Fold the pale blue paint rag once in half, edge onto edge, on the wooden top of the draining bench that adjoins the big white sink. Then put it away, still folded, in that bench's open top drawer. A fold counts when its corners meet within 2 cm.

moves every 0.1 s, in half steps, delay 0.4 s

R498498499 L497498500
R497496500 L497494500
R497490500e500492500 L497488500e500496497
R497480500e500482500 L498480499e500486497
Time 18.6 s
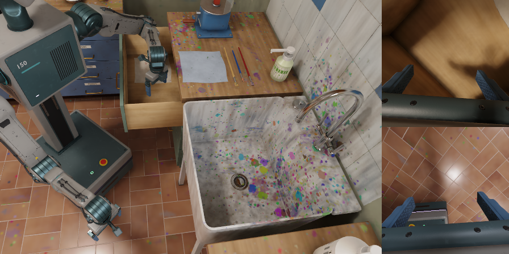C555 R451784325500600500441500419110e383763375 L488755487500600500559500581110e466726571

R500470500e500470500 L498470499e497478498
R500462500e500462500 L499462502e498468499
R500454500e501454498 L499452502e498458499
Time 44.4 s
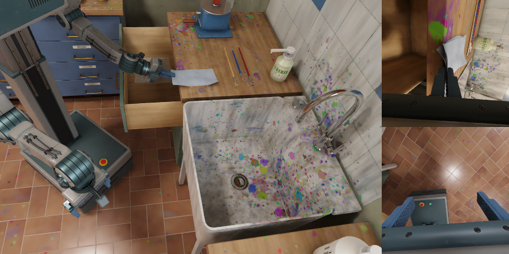C555 R451707325500600500441500419110e383685375 L506724482587547514546412507003e386689529

L424506477503546542500
L429510478502548540500
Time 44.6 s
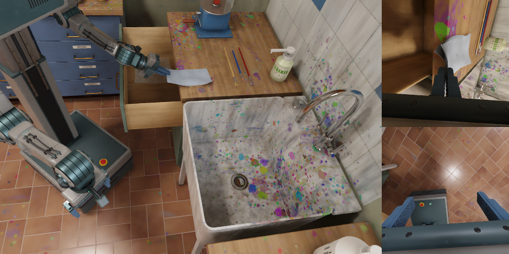C555 R451707325500600500441500419110e383685375 L499721480579560510560420506003e384688530

L440514479503550535500
L456520482504552531500
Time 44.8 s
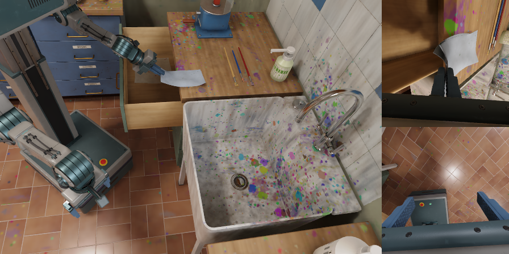C555 R451707325500600500441500419110e383685375 L493721478570571502571430499003e383686534

L473522482504556521500
L485524483503560512500
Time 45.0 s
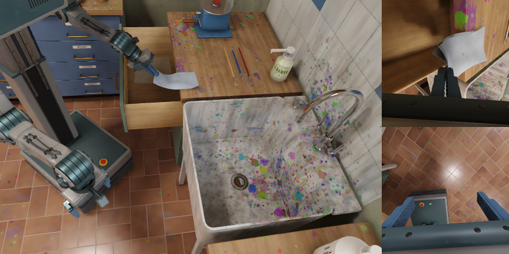C555 R451707325500600500441500419110e383685375 L486722476561579493578439487003e384684538

L494526485504562505500
L498528486503562502500
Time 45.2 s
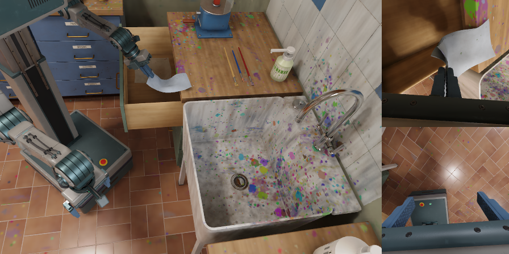C555 R451707325500600500441500419110e383685375 L482723474551585485581447474003e387683542

L501528486503562502500
L502528484502562504500
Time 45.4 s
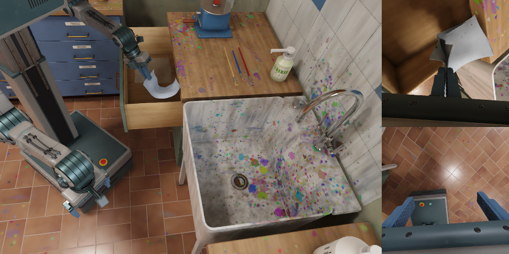C555 R451707325500600500441500419110e383685375 L480726472544587478577451459003e391682547

L503530487504562505500
L502534491505562504500
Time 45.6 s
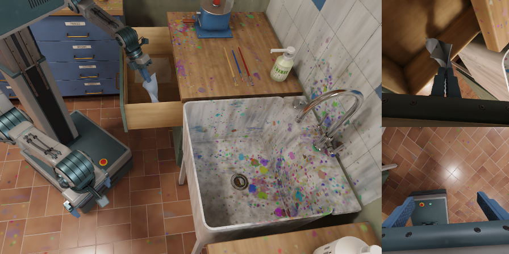C555 R451707325500600500441500419110e383685375 L480728471538588471568452445003e395681551

L500540497503556502500
L498550506502548501500
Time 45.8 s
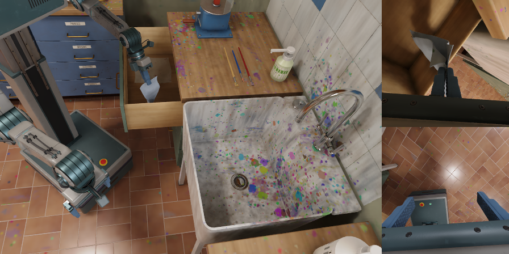C555 R451707325500600500441500419110e383685375 L480731470531588465557453432003e401681554

L496558525502536501500
L492562547502526501500
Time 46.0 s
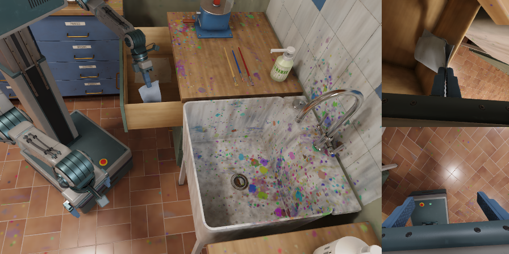C555 R451707325500600500441500419110e383685375 L481734469523589461544455422003e406681555

L488556571503516500500
L486546590504508501500
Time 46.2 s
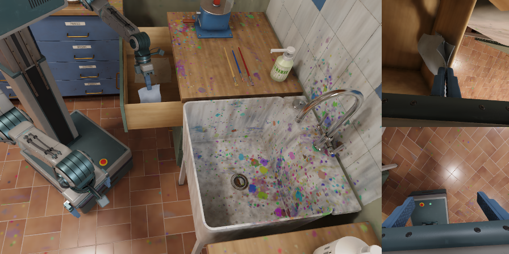C555 R451707325500600500441500419110e383685375 L481738469516590459532456416003e409681555

L486544597507502500500
L486548597509500502500
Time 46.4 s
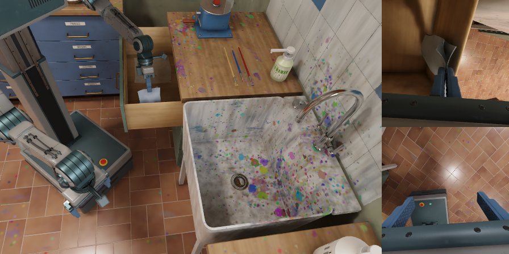C555 R451707325500600500441500419110e383685375 L481744472511590458524457413003e410679557

L485556592509500502500
L486562587510500503500
